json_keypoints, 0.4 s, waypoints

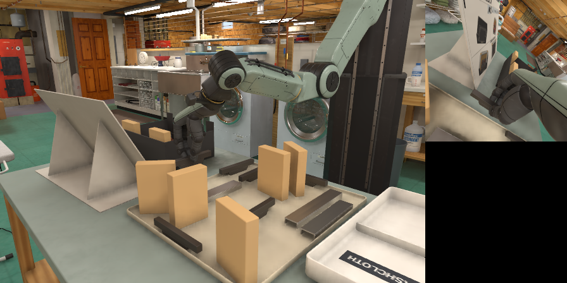R 593 -393 98, 0 0 -100, -36 -93 0, 8, tips 19 43 148, 30 69 150, 8 70 149, -14 51 67. Base. Camera 1277 37 370, -85 -45 -28, -46 89 -2
{"arm": {"points": [593.2, -392.2, 217.5, 598.0, -379.7, 97.5, 588.1, -405.7, 97.6], "thumb": [19.4, 42.7, 147.9], "index": [30.5, 69.4, 149.8], "middle": [8.5, 70.0, 149.2], "ring": [-13.9, 51.3, 67.4]}, "base": [0.0, 0.0, 0.000]}

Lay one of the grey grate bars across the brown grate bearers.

{"arm": {"points": [469.9, -455.9, 277.9, 474.8, -448.5, 157.8, 468.0, -467.3, 158.1], "thumb": [23.7, 72.6, 134.9], "index": [28.1, 53.0, 143.2], "middle": [7.2, 56.0, 142.3], "ring": [-13.9, 51.3, 67.3]}, "base": [0.3, 0.0, 0.000]}
